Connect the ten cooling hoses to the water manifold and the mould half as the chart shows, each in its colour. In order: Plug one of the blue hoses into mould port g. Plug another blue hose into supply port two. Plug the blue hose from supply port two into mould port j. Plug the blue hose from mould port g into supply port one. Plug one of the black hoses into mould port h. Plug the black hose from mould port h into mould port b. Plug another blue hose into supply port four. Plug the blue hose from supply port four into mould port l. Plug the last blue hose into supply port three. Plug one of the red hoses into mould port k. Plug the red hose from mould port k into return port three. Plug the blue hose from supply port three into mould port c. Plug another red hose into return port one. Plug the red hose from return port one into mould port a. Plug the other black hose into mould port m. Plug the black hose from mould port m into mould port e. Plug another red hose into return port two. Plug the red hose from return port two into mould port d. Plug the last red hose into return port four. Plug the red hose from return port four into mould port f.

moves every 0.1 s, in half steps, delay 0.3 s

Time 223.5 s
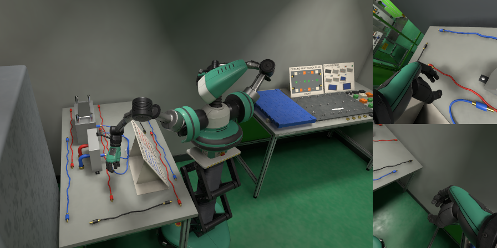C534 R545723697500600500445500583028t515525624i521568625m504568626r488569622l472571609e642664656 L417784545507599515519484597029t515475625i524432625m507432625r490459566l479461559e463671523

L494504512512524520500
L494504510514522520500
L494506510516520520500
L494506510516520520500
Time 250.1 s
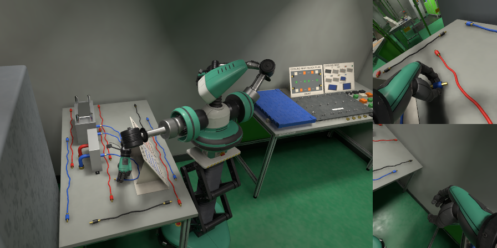C534 R545723697500600500445500583028t515525624i521568625m504568626r488569622l472571609e642664656 L424807545479597490478505597015t515469624i524441625m507438625r491460559l479461553e451708517

L481432458m499507497r499499499l500499499
L488408476
L496392490
L498384496t502485496i499507498m500508497r500499499l500499500e547458471
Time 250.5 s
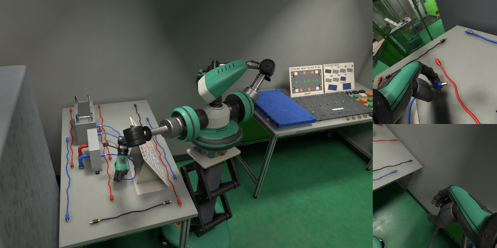C534 R545723697500600501445500583028t515525624i521568625m504568626r488569622l472571609e642664656 L421797537479597490478505597015t515469624i524441625m506438625r490459557l479459552e456700511

L500382498t502483494i498508497m500508496e548466473
L500384500500498498500t502481494i498509497m500509496r500499499e542462483
L500388512500498496500t501481494e530448503
L497396530502496494500e512440524
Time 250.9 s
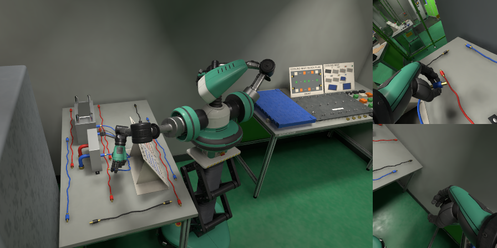C534 R545723697500600500445500583028t515525624i521568625m504568626r488569622l472571609e642664656 L420770536479597490478505597014t516468624i524441625m506439625r490457556l478458551e466690505

L493426564502494492500t500482494e477456546
L492458594504492488500e443480565
L490486614504492486500e425498577
L488498618504492488500e428502587
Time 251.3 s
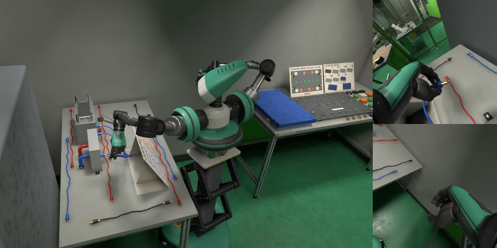C534 R546723697500600501445500583028t515525624i521568625m504568626r488569622l472571609e642664656 L420753542482598490475505597014t517468624i524441625m506439625r490457556l478458551e469680509

L490508616504492492500e438492597
L492518610504494494500e456476609
L496546588e470470611
L497582562e474490596
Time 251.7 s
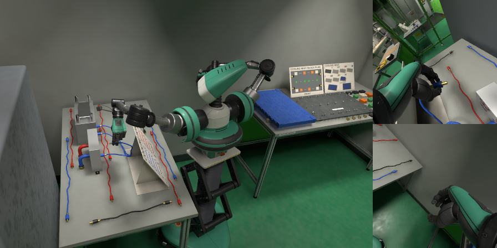C534 R545723697500600501445500583028t515525624i521568625m504568626r488569622l472571609e642664656 L418751566491599491470506595014t516468624i524441625m506439625r490457556l478458551e455679527

L497604532504500500500e471518565
L498616510
L498620498
L498616496502498500500
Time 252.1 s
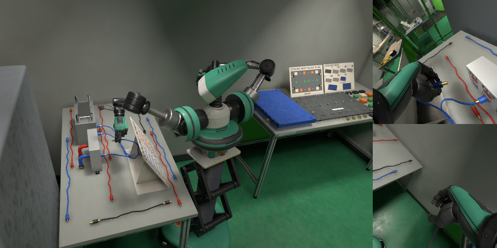C534 R546723697500600501445500583028t515525624i521568625m504568626r488569622l472571609e642664656 L418765580492599491470506595014t516468624i524441625m506439625r490457556l478458551e449676547

L500594498
L500568500
L500536500
hold
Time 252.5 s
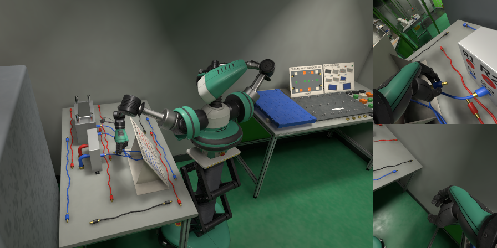C534 R545723697500600501445500583028t515525624i521568625m504568626r488569622l472571609e642664656 L418790580493599492469506595014t516468624i524441625m506439625r490457556l478458551e443686554

Lt501483494i499508497m500507497
Lt500486496i499507498m500506498
L498500498500500502500
L486504496498496508500
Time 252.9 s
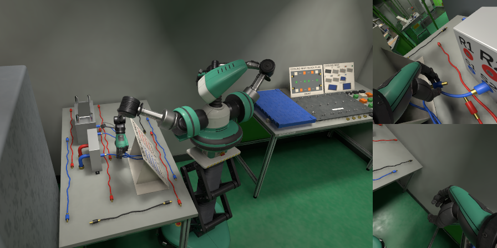C534 R545723697500600501445500583028t515525624i521568625m504568626r488569622l472571609e642664656 L418793580493599492469505595014t516468624i524441625m506438625r490457556l478458551e442689556

L474508492496492514500
L460512489492488522500
L450514485490484526500
L448514485490484526500
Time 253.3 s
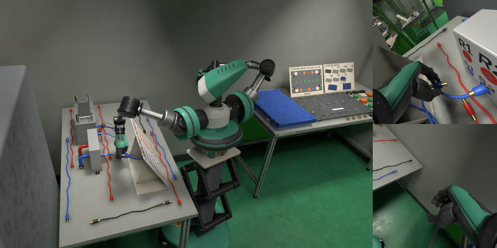C534 R545723697500600500445500583028t515525624i521568625m504568626r488569622l472571609e642664656 L415794579488599491466505594014t515468624i524441625m507438626r490457556l478458551e442689557

L452510487492488522500
L462506489496494514500
L472502491
L482500492500498502500
